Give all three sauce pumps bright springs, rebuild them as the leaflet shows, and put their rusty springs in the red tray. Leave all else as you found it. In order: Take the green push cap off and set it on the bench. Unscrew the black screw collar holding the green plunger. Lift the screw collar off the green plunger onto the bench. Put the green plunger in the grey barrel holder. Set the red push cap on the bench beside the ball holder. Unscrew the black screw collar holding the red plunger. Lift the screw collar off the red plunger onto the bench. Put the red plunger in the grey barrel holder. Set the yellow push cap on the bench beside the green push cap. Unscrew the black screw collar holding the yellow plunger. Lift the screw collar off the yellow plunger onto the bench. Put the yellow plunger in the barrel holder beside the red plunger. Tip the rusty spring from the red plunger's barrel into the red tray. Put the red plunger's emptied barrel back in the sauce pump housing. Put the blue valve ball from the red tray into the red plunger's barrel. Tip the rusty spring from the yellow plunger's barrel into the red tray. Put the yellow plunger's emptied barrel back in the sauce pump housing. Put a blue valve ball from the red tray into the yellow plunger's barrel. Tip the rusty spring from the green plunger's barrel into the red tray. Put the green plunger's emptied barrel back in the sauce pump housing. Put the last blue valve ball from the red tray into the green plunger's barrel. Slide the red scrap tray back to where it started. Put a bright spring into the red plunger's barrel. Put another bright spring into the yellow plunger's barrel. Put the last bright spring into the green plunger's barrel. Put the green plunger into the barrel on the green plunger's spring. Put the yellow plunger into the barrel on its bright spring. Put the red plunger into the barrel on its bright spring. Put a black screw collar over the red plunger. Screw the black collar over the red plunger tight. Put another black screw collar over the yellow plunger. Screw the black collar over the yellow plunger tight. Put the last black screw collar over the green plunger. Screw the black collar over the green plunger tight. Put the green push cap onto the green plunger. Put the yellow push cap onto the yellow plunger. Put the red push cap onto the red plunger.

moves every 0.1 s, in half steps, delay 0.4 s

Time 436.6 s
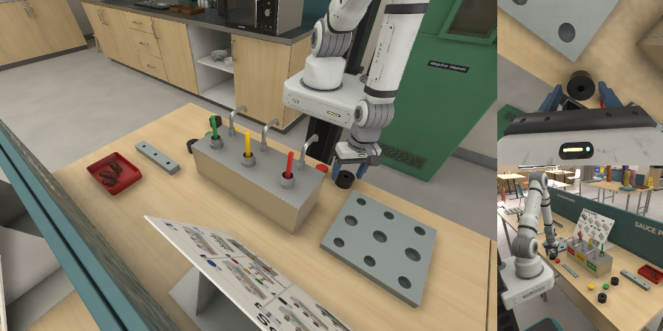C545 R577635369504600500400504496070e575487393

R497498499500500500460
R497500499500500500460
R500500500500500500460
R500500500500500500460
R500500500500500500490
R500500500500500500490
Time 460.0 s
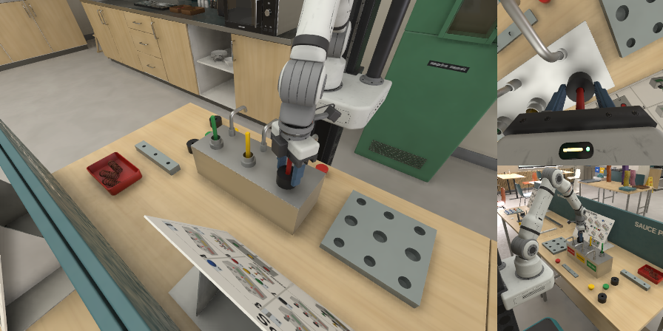C545 R525603343499600504542504409052e548479406

R500502500500606500500
R501502502500606500500
R501502502500608500500
R499502503500608500500
R500502504500608500500
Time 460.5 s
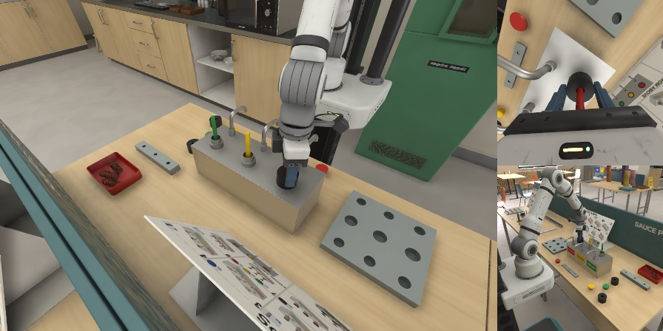C545 R525603343501600504477504403052e548479405

R500500504500608500500
R500500504502606499500
R500500504502606499500
R503500505502608499500
R503500505502608499500
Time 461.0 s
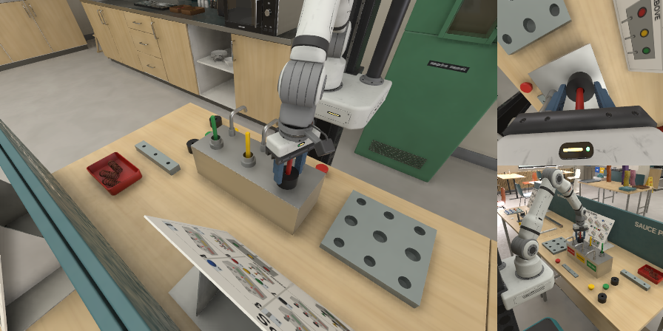C545 R524603342504600501409504458052e548479405

R503500505502606499500
R502500504502606499500
R504500503502608499500
R504500503500608500500
R504500503500608500500
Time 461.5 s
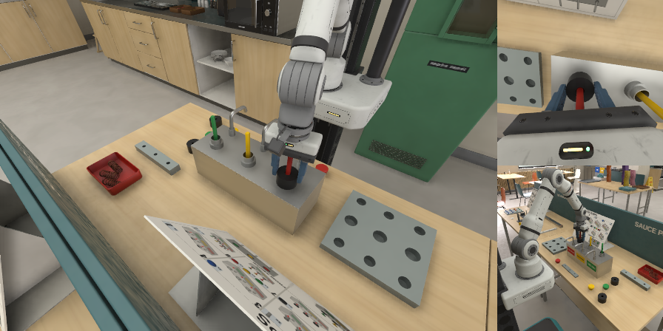C545 R523603343503600497422504562052e548479405

R505500502501606497500
R505500502501606497500
R505500502500608500500
R505500502500608500500
R504500500500606500500
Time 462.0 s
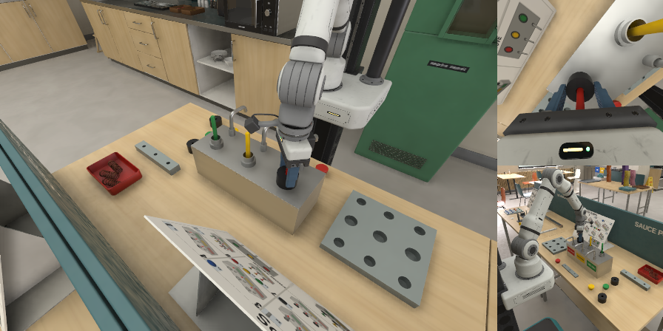C545 R523603344499600496510504599052e548480405

R503500501499606498500
R502500499499592498500
R502500499500566500500
R502500499502538499500
hold
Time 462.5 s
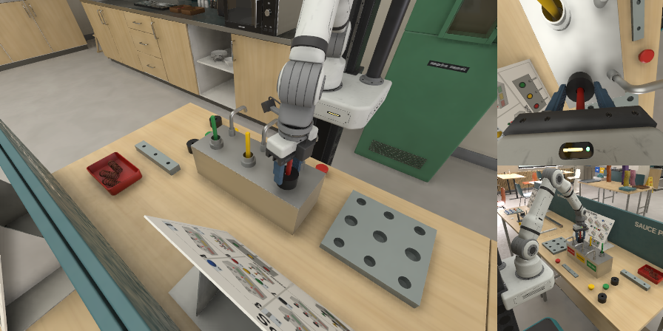C545 R524604344496600499589504545052e548479406

hold
hold
R502500499499500498514
R502500499499500498512
hold
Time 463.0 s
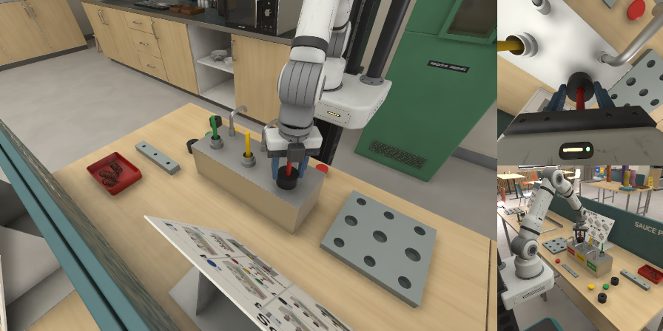C545 R524604344496600500600504504052e548480405

hold
R500500500500490500500
R500500500500476500500
R500500500500450500500
R500500500500420500500
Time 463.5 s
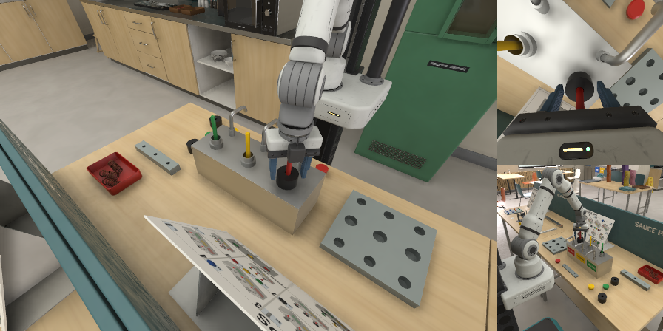C545 R524604344497600500600503504064e548480405

R500500500500400500500
R500498500500394500500
R500498500500392500500
R500498500498392501500
R501500502500394500500
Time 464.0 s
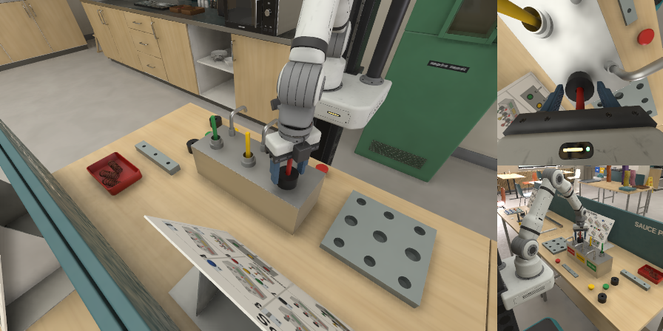C545 R524604344497600499587503549064e548480405

R501500502500394500500
R500500500499394498500
R500500500499394498500
R500500500500394500500
R500500500500392500500
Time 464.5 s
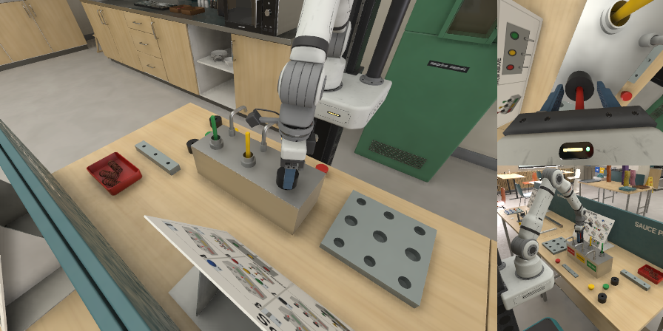C545 R524604344500600496496504600064e548480405

R500498500500392500500
R501498502498394501500
R501500502498394501500
R500500500500394500500
R499500498500394500500
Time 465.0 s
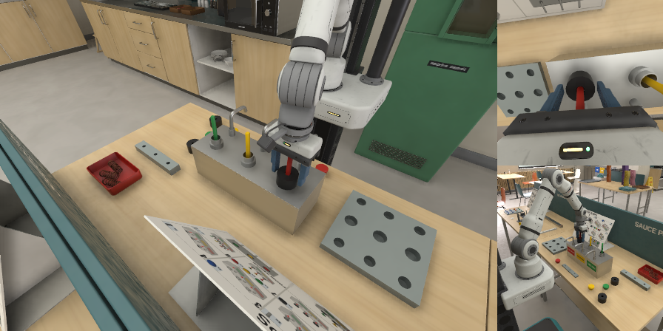C545 R523604343504600498413504550064e548480405

R500500500500394500500
R501500502500392500500
R501500502500392500500
R500500500498394501500
R500500500498394501500
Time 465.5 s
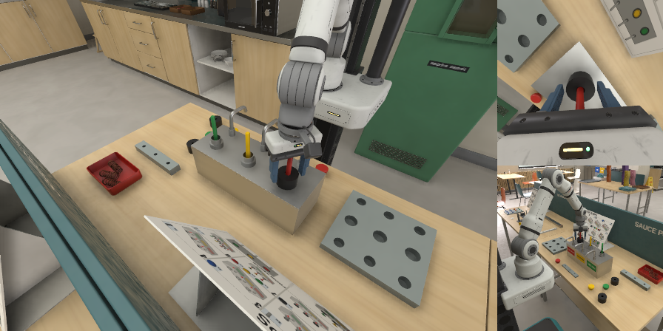C545 R524604343504600502411505454064e548480405

R500500500500394500500
R500498500500394500500
R500498500500408500500
R500500500500436500500
R500500500500464500500
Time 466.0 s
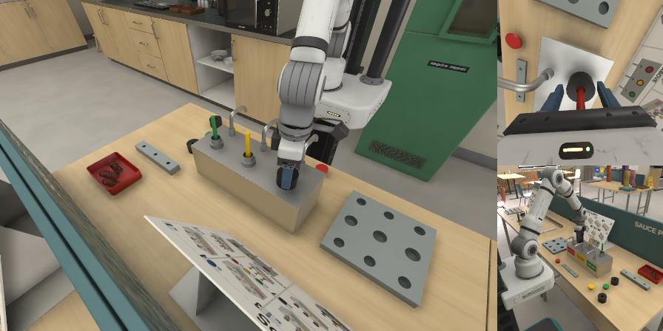C545 R525604343501600504481504402064e548480405

R500500500500486500500
hold
hold
R500500500500500500460
R500500500500500500460
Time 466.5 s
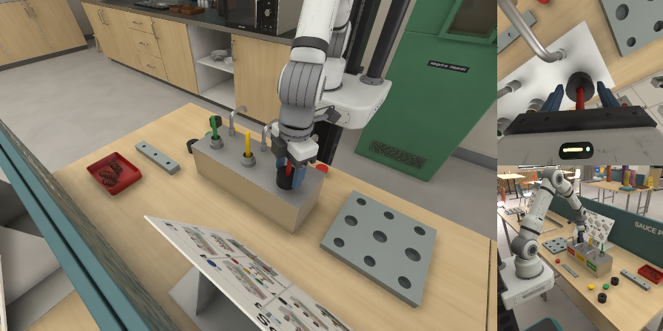C545 R525604343499600504542504409064e548480405

R500500500500500500460
R500500500500500500460
R500500500500500500490
R500500500500500500490
R500500500500508500490
R500500500500524500500
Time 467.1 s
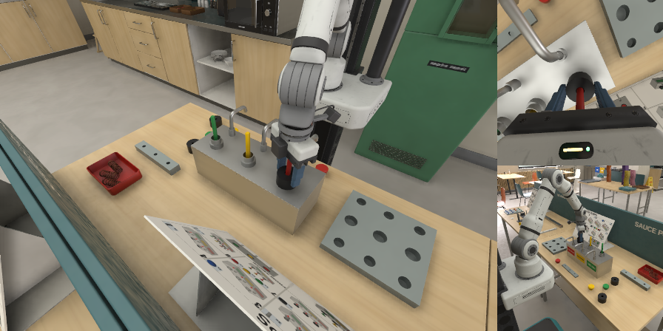C545 R525604343499600504542504409052e548480405

R500502500500550500500
R501502502500578500500
R501502502500596500500
R501500502500602500500
R501500502500602500500
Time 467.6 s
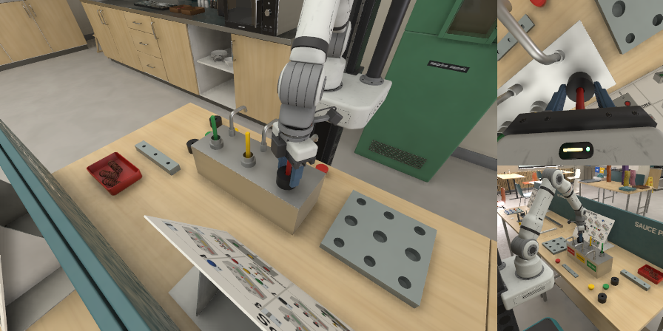C545 R525604343500600504524504403052e548480405

R501500502500602500500
R501500502500602500500
R501500502500602500500
R501500502500602500500
R502500504502604499500
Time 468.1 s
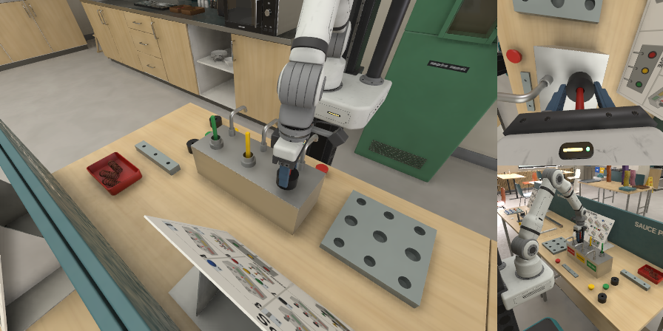C545 R524604342503600503436504423052e548480405

R502500504502604499500
R502500504502602499500
R502500504502602499500
R502500504502602499500
R502500504502602499500
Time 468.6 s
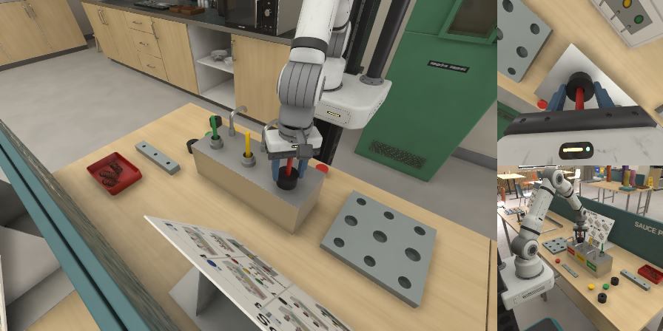C545 R523604342504600499400504499052e548480405

R504500503502602499500
R504500503502602499500
R504498503502602499500
R504500503501588497500
R504500503501564497500
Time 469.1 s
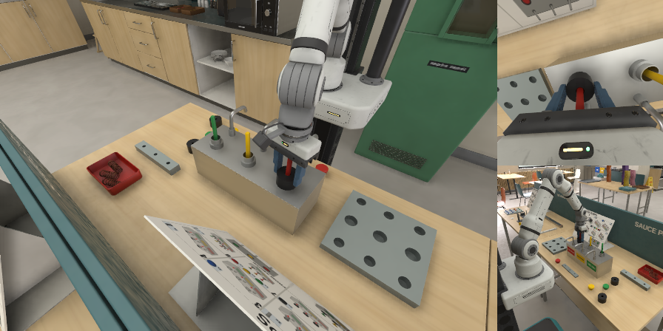C545 R523604343502600496442504581052e548480405

R504500503502538499500
hold
hold
hold
R504500503502510499500
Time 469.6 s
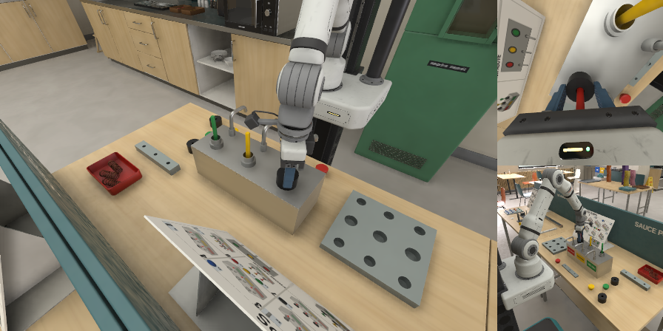C545 R523604344499600496514504599052e548480405

R504500503502516499500
R504500503502518499500
R504500503502518499500
R504500503502512499500
R504500503502506499500
